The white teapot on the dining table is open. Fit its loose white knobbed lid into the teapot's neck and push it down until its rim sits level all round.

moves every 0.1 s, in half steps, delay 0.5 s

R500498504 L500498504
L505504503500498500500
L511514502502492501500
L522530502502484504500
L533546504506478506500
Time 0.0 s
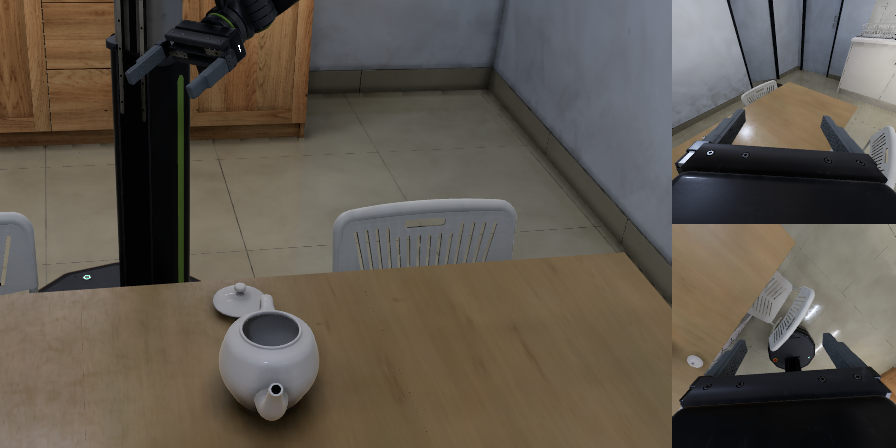C531 R330645583500600500414500552110e337616652 L447647575449529419419514557110e524600666

L542562505508474505500
L544572505511470505460
L544578505513466506460
L543582506513466506460
L541584507514468504473
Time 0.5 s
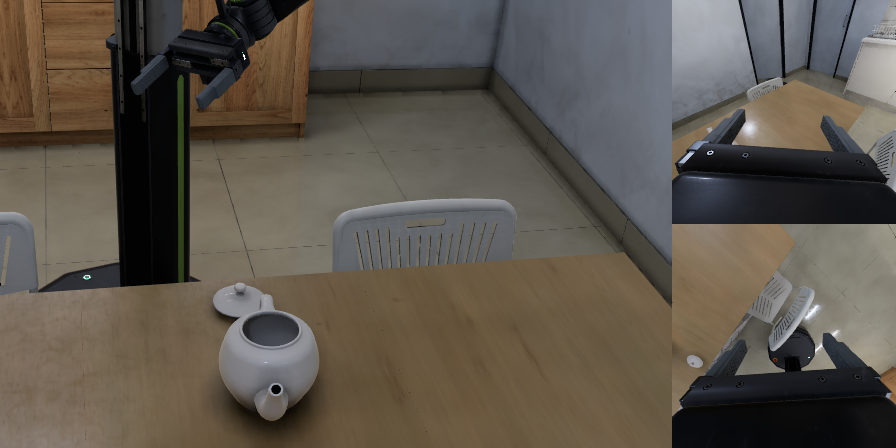C531 R330645583500600500414500552110e337616652 L451653575455530416414511550110e522605670

L537586509516468505500
L534588510516468505500
L531588510517470504500
L529586511519470503500
L526586512519470503500
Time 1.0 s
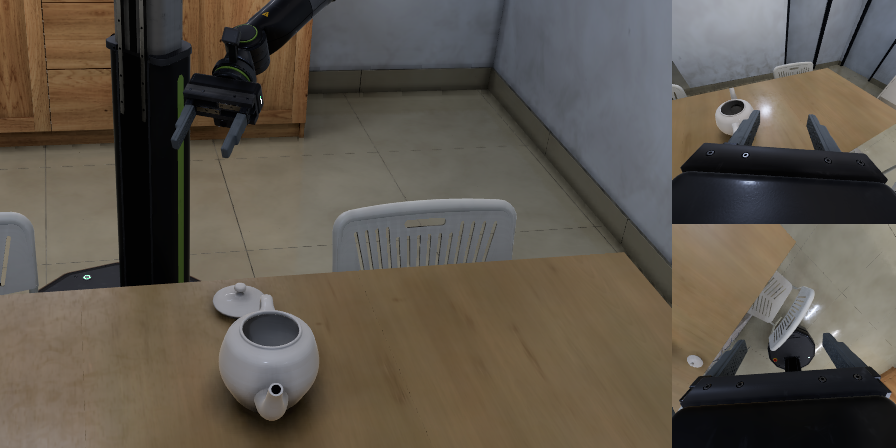C531 R330645583500600500414500552110e337616651 L463674576480537410403502523060e511622682

L525586513519470503500
L524582515521470501500
L520576513519472500500
L517568514519474500500
L513550513514478500500
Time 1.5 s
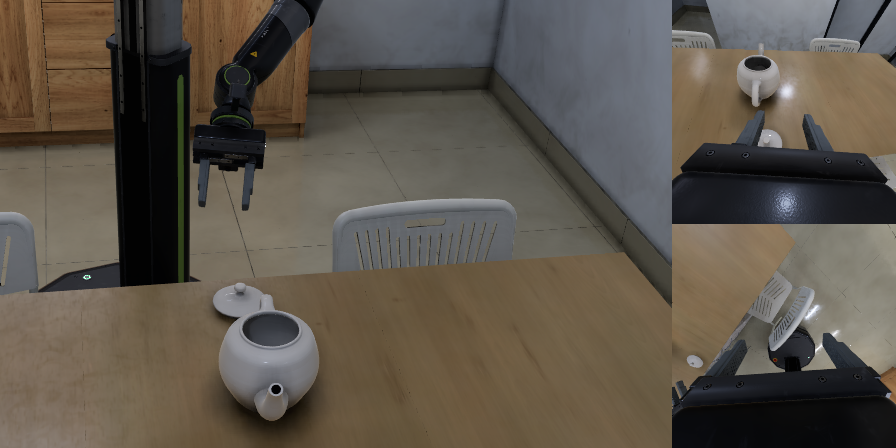C531 R330645583500600500414500552110e337616651 L473701578506553415401496490055e495637684

L508532510509486501500
L506516506504492500500
L502506504503496499500
hold
hold
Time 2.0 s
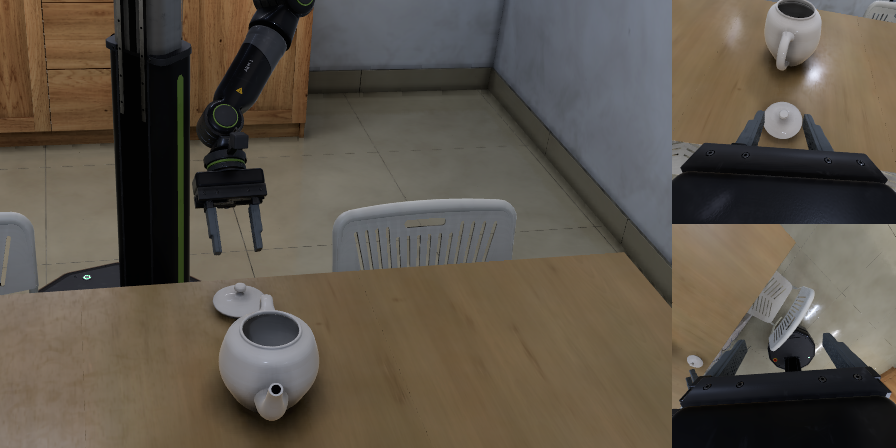C531 R330645583500600500414500552110e337616651 L478720581524566429406499467055e486644679

hold
hold
L500496504
hold
L500496504
hold
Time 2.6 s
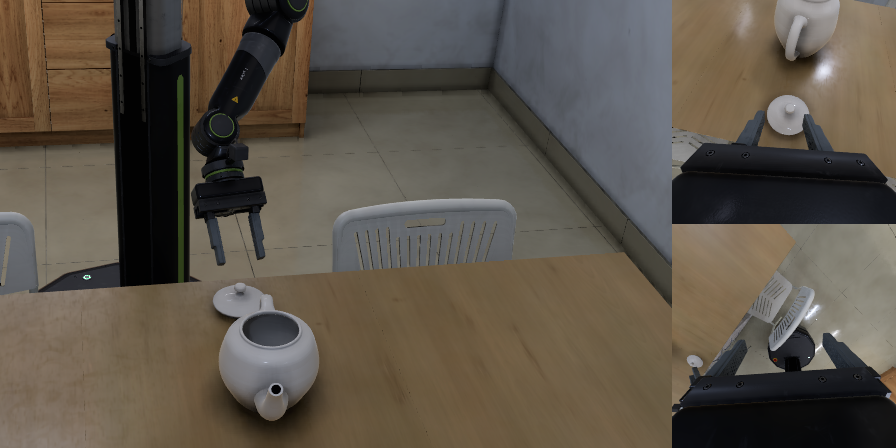C531 R330645583500600500414500552110e337616651 L479724582528568432408500462055e483646677

hold
L499498502
L498500496
L499504487
L501510477
L500516469500500500488
L503520469
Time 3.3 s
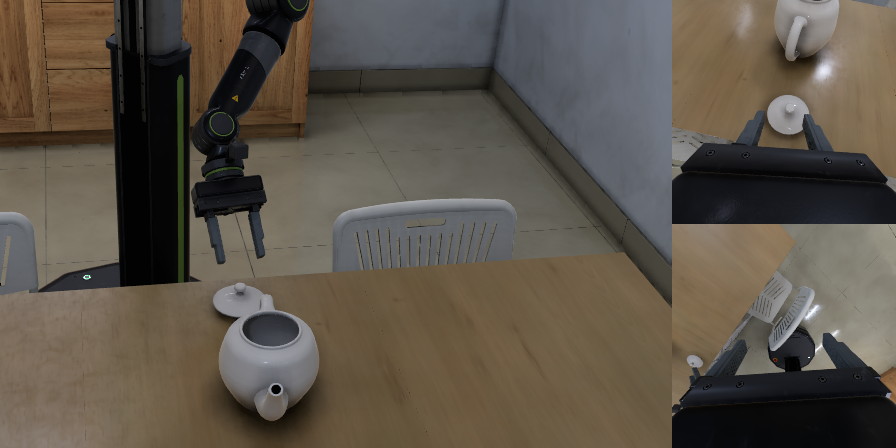C531 R330645583500600500414500552110e337616651 L478724582528568432408500462055e483646677

L504522474
L504518483
L503512492
hold
L500500500
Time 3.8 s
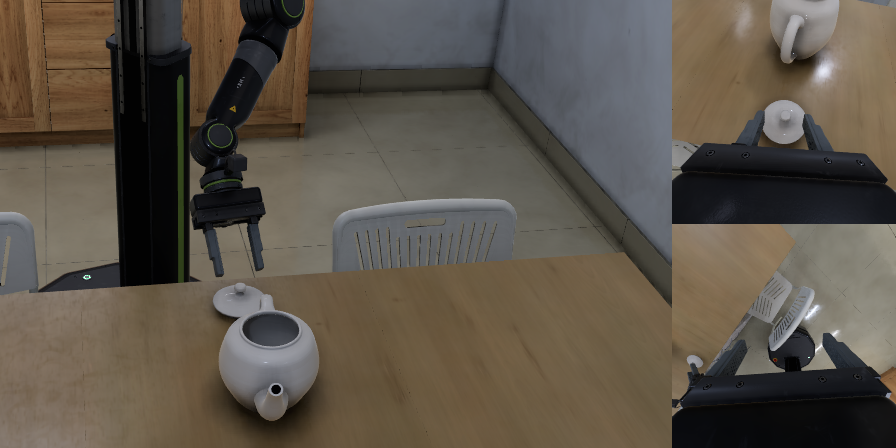C531 R330645583500600500414500552110e337616651 L478727576528568432408500462055e481647672

hold
L499498502500500500460
L501498503500500500460
L501498503500500500460
hold
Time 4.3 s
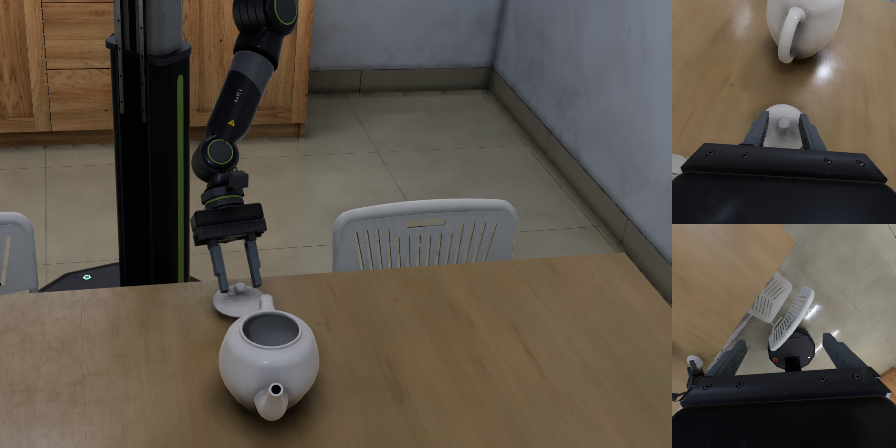C531 R330645583500600500414500552110e337616652 L480731572528568432408500462043e479649666

hold
L498496503500500500468
hold
hold
hold
hold
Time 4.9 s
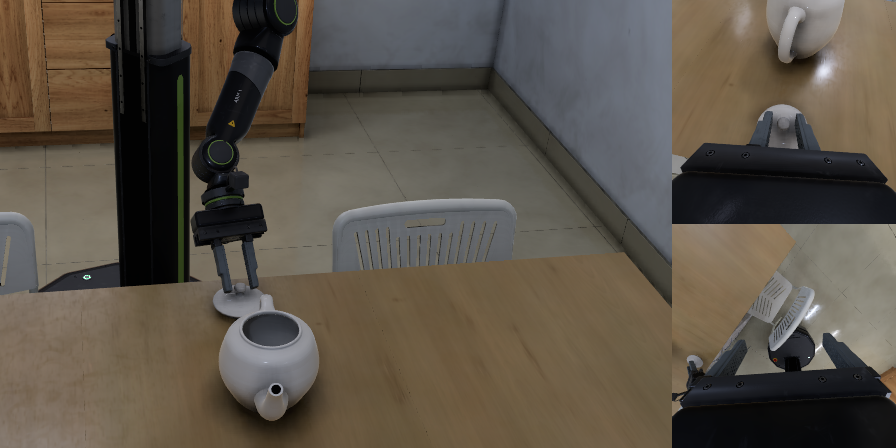C531 R330645583500600500414500552110e337616651 L480731572528568433408500462025e479649666

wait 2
L501486503
L500470500
L501448498
L502428497498502499500
L504414486
L508408477
L510412462500502500500
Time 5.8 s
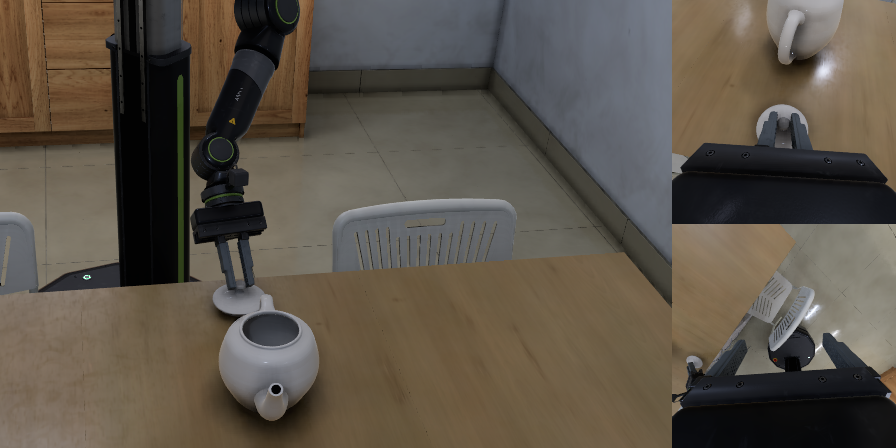C531 R330645583500600500414500552110e337616652 L479728572528569433408500462019e481648667

L513420449
L519434434500502500500
L522450424500504500500
L522468424
L519482434
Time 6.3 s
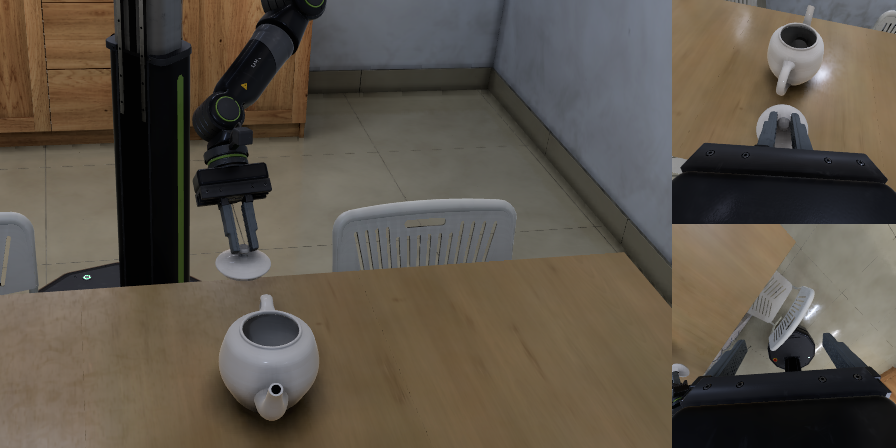C531 R330645583500600500414500552110e337616651 L481706566527568432407500463019e493640666

L512490455
L508494477
L504498490
L501498498
L500498500
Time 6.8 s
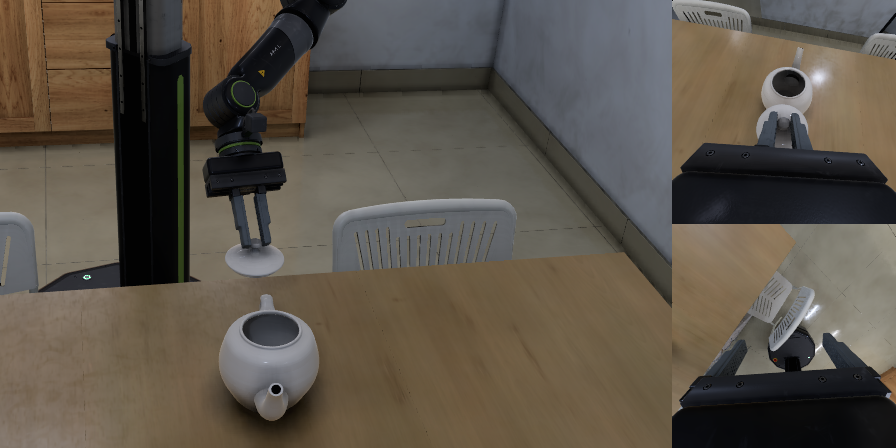C531 R330645583500600500414500552110e337616652 L487695548525569432406500465019e499633652

hold
hold
hold
hold
hold
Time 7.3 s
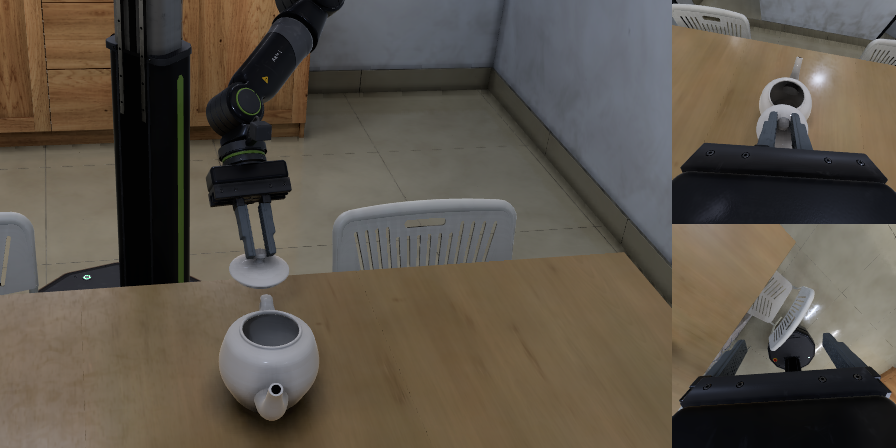C531 R330645583500600500414500552110e337616652 L488695542525568432406500465019e498633646

hold
L500496504
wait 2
L500496496
L504496486
L509496470
L512498458
L516500446
L518502438
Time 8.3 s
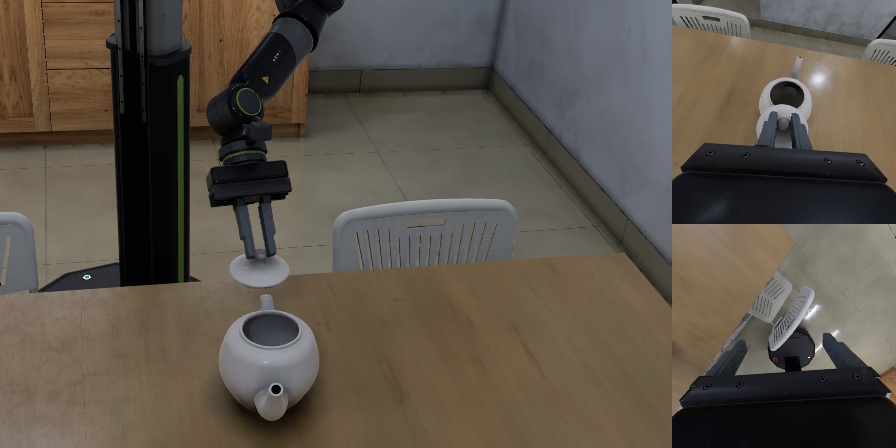C531 R330645583500600500414500552110e337616652 L488695542525568432406500465019e498633646

L514508445
L511512460
L507512478
L502510494
L499506502
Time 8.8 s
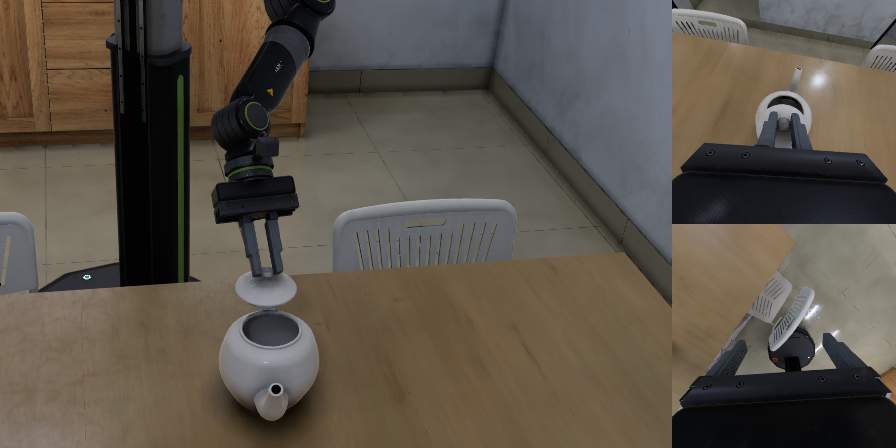C531 R330645583500600500414500552110e337616652 L493695528525569432406500465019e492632634

R500498504
hold
hold
hold
L499500502
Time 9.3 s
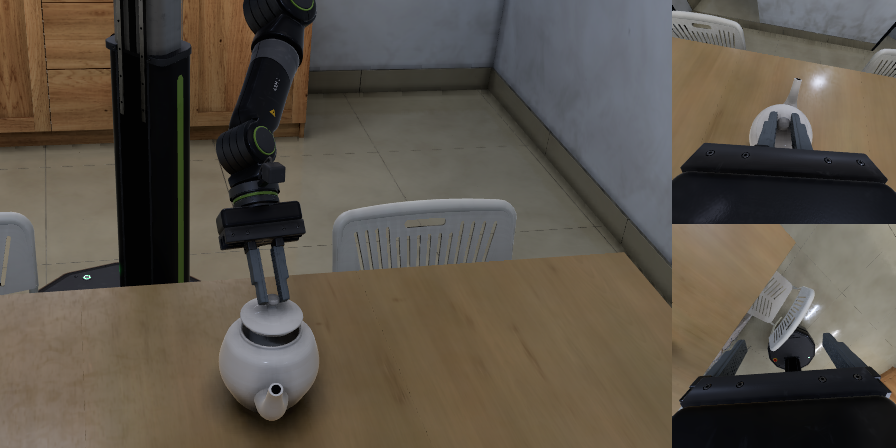C531 R330645583500600500414500552110e337616652 L494699522525568432406500465019e487633627

L499502502
L498504503
L498506503
L498508503
L500506504
L500506504
L498506503
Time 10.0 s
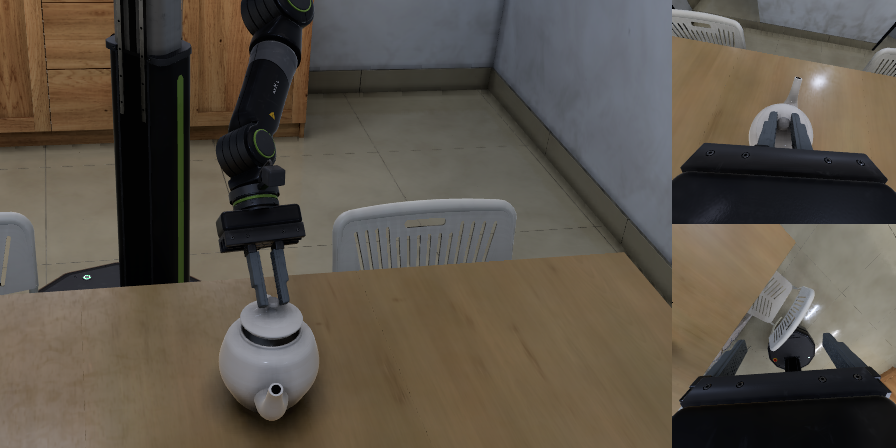C531 R330645583500600500414500552110e337616652 L494700521525569432406500465019e485633627

L500508504
L500508504
L500510504
L500514504
L501498503
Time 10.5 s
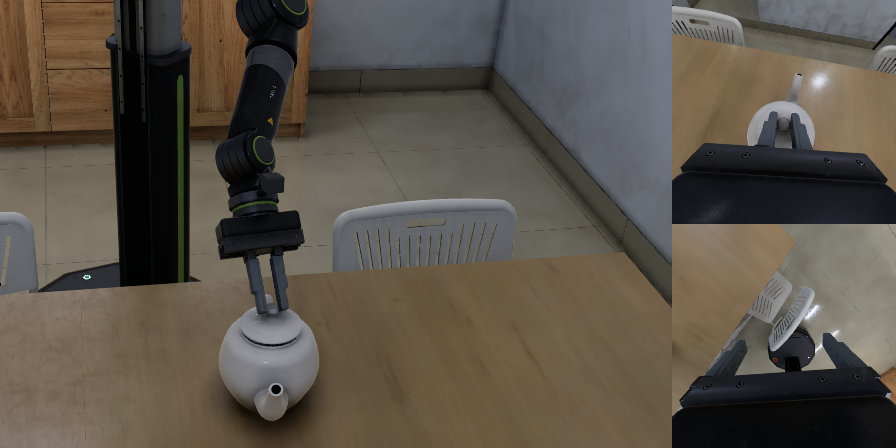C531 R330645583500600500414500552110e337616652 L494703521525568432406500465019e484634626

hold
hold
hold
L497498508
hold
